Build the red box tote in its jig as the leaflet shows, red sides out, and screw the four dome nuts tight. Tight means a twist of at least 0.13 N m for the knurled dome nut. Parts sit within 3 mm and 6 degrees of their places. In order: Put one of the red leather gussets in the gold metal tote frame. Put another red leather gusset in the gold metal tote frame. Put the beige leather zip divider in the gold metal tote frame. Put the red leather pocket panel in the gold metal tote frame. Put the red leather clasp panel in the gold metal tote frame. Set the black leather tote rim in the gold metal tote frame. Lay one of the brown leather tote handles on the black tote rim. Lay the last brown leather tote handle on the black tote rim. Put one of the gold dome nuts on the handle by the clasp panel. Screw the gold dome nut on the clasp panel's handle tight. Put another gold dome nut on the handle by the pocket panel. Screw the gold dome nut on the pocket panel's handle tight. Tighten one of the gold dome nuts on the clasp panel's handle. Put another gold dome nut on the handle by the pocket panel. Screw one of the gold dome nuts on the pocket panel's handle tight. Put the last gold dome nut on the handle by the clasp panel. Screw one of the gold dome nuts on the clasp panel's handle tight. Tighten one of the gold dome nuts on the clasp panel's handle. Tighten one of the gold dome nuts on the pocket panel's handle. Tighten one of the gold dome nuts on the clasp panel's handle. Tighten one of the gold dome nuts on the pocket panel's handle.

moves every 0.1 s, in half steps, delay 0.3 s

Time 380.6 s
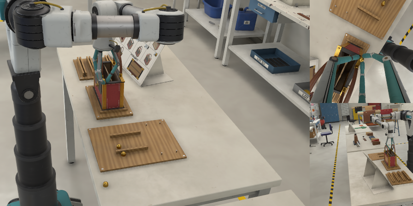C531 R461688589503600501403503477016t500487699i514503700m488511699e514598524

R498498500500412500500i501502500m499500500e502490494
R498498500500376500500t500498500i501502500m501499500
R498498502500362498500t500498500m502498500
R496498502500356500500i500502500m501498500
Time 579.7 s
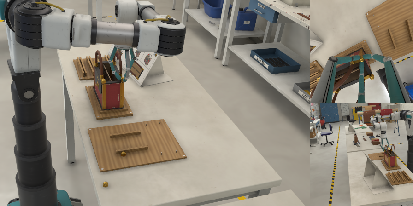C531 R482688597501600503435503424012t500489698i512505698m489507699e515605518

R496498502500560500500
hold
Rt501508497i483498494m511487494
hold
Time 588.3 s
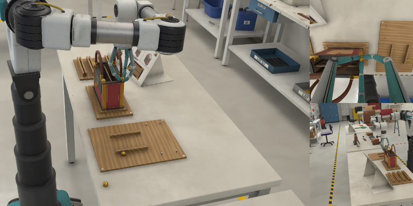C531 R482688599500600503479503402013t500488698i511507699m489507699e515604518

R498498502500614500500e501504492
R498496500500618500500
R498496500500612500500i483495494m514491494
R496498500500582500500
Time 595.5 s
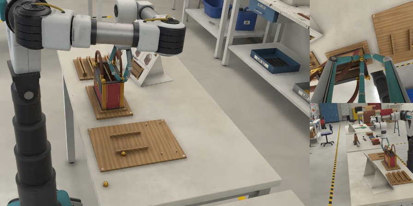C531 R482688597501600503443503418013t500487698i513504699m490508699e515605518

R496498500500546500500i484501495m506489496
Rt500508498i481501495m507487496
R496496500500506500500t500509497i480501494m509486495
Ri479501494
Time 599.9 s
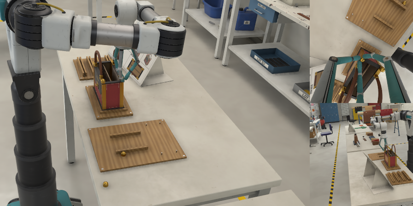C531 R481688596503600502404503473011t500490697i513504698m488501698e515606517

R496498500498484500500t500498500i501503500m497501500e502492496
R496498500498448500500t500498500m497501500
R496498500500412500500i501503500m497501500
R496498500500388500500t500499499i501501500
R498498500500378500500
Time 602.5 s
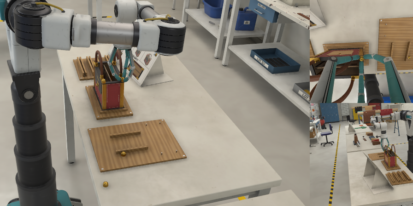C531 R482688598500600503473503404014t500487699i513507699m489506698e515604518

hold
Ri492496497
hold
R496498502500508500500
R496498502500526500500
R496498502500534500500
Ri491496497m506497498
R496498500500514500500m505497499
hold
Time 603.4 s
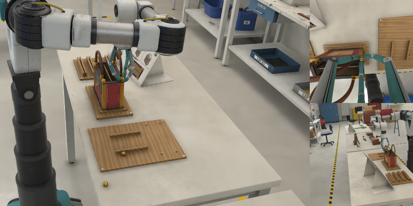C531 R482688598500600503469503405014t500487699i513507700m489506698e515604518

Ri490498497m504496498
hold
R496498502500502498500
R496498502500516498500
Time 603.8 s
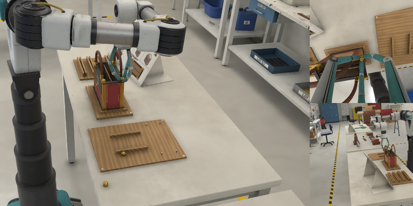C531 R482688598500600503458503409014t500487699i513506700m490507699e515605518

R496498502500530500500e500496498
R496498500500532500500
Ri489498497
hold
hold
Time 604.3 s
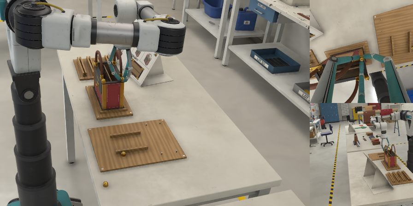C531 R482688598501600503452503412014t500487699i513506700m490507698e515605518

Rt500505498i487498496m504494498
Rt500506498i486497496m505494498
R498498502500508500500m506493498
R498498502500524500500
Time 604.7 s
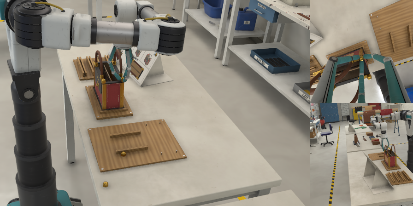C531 R482688597501600503444503417013t500487699i513507700m490507698e515604518

R498498502500532500500
R498498502500528500500
hold
hold
hold
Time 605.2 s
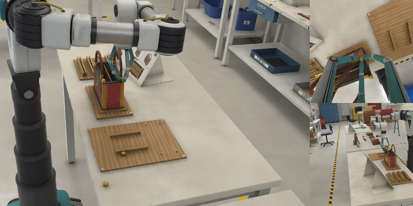C531 R482688597501600503437503423013t500487699i512507700m490507699e515604518

Rt501506498m504492497
hold
hold
hold
hold
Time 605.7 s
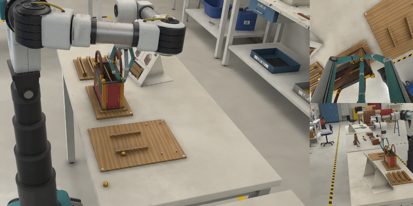C531 R482688597501600503432503427013t500487699i512507700m490507698e515604518

Rt501506498i486497495m504491497
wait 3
R498498502
Rt501505499i489497497m504492498
Rt500502499i495499498m502497499
Rt500499500i501500500m499500500
Rt500499500i501501500m499500500
Rt500498500i501501500m498500500
R496500500500490500500t500498500i501502500m498501500
R496502500500474500500t500497500i502502500m498501500
R496504500500458500500t500498500m498501500
R498502500500452500500t500500501i498499500m499499501
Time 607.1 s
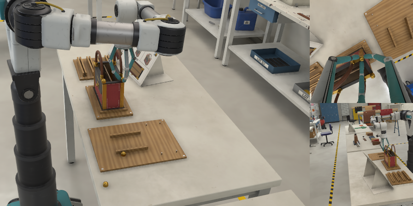C531 R482688597501600503432503427017t500485699i514508700m488508699e515604518

R498502500500462500500t500504501i495497500m502498501
hold
Rt500503499i496498499m503498499
Rt500507497i491494496m509495496
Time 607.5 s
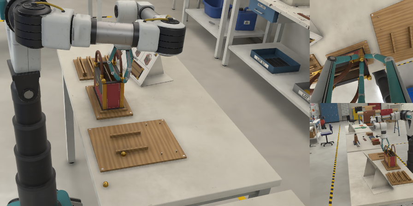C531 R482688598500600503449503414021t500483700i515509700m486508699e515605518

R496500502500502498500t500501500i498499500m501499500
Rt500503499i497498499m502499499
Rt500506498i492495497m508495497
Rt500508497i487493495m512493495
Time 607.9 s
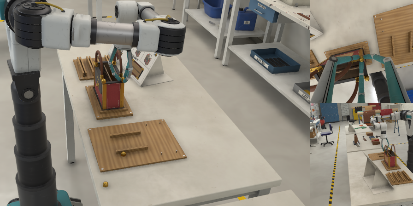C531 R482689598500600503454503411013t500487699i511507699m489506699e515605518

Rt500509497i486493495m513493496
Rt500510496i485492494m514492494
Rt500511497m514492495
Rt500509497i489495495m512493495
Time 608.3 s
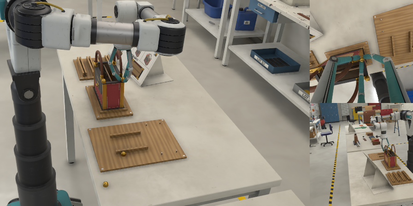C531 R482688598501600503453503412012t500488698i512506699m489506699e515604518

R494498500500516502500t500508498i489495496m511494496
R494498500500556502500t500507498i491496497m510494496
R492498501500580502500t500506498i492496497m509495496
R494498500500568500500t500505498i493499497m507495497
Rt500502499i494503499m502495498
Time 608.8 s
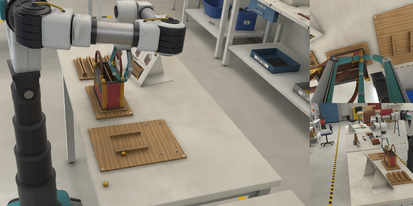C531 R482688598501600503452503413008t500490698i509504698m491505699e515605518

Rt500503499i493505499m501493499
Rt500506498i490504498m503491497
Rt500508497i487502496m506489496
Ri487503497m506488496
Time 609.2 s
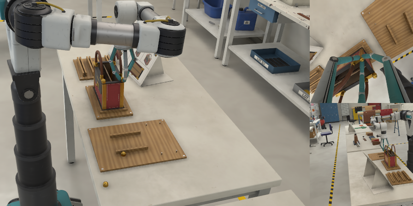C531 R482689597502600503424503435009t500489698i511501698m493507698e515606518

R496498500500512500500i487503497m506487496
R496498500500524500500t500509497i485503496m508485495
R496498502500526500500
Ri486505497m507484495
Rt500508497i487506497m506484495
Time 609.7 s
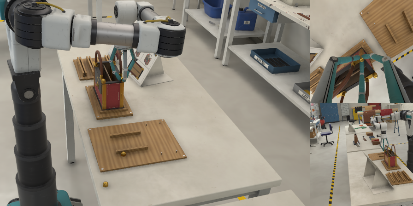C531 R482688596502600503423503437008t500490698i510501698m492507698e515606518

hold
hold
R496500502500514500500t500507498m506485496
R496500500500526500500e500496498
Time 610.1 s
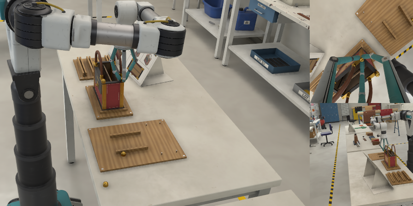C531 R481688596502600503416503445008t500490698i510501698m492508698e515606517

R496498500500526500500
Rm505485496
R496498502
Rt500507498i488503497m504486496
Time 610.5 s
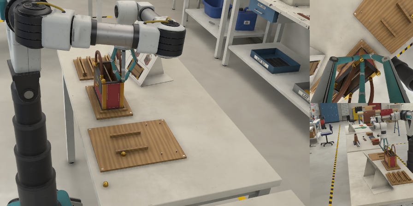C531 R481689596502600502412502452009t500489698i510504699m492508698e515606517

Ri489503497
hold
Rt500504499i494502499m502493499
Rt500501500i499500500m500501500
Rt500499500i501501500m499501500
Rt500498500i501501500m498501500
Rt500498500i501502500m497501500
Rt500497500i501502500m497501500
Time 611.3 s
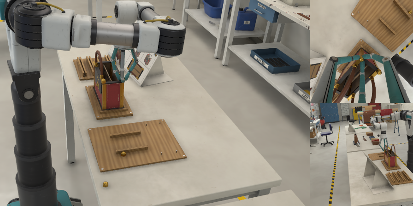C531 R481688596502600502410503456010t500488699i511503699m493509699e515605518

Rt500495500i504505500m494502500
Rm494501500
hold
Rt500499501m497499501
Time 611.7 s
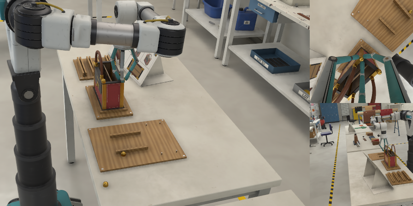C531 R481688596502600502410503456016t500485699i513505699m490510699e515605518

hold
hold
Ri500501500
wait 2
R496498500500462498500t500501500i499500501m501499500
R496498500500424498500
R496498500500394498500i499499500
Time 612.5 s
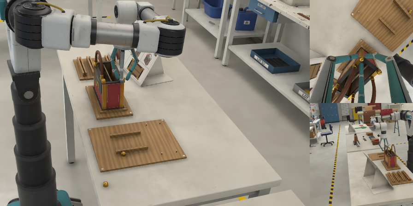C531 R481689596502600502410503456026t500481700i517510699m483510700e515605518

R498498500500390500500
R498498500500418500500
R498498500498452500500m501502500
Rm503504500
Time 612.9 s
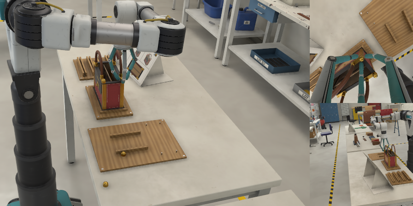C531 R481688597502600503428503431024t500482700i516510700m484509700e515605518

hold
Rm505506499
hold
Rt500503499i497498499m507502498
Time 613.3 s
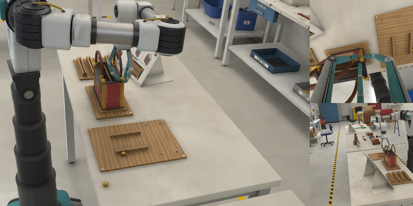C531 R482688598500600503457503410024t500482700i515509699m481505700e515604518

R496498496t500508498i492495497m511497497
Rt500510497i489494496m511492496
R496498498500502500500t500509497i489494496m510493497
R496498500t500510497i489494497m510494497
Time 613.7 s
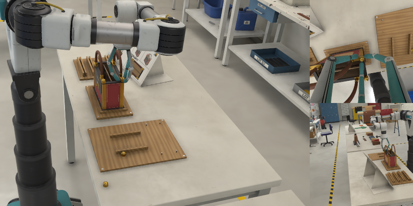C531 R482688598500600503458503409023t500482700i515509699m486510699e515604518

R496498500500502500500i490494497m510495497
hold
R496500502500502500500
hold
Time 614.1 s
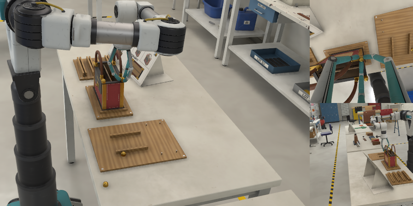C531 R482688597501600503457503410014t500485699i511507698m489506698e515604518

hold
hold
R494498500500518500500
R494498500500532500500
R496498500500532500500
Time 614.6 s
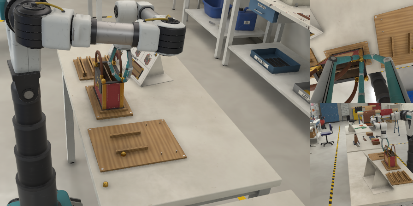C531 R482688597501600503456503410014t500486699i511507699m489507698e515604518

hold
Rt500505498i493497497m505497498
hold
hold
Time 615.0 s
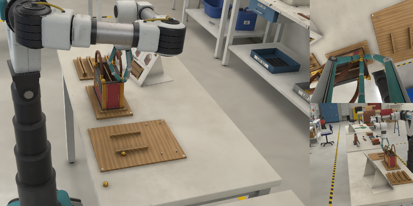C531 R482688597501600503445503416013t500486699i512506699m491507698e515605518

Rt500505499m504496498
R496500500500510500500
R496500500500526500500
R496500500500532500500
R498498500500526500500
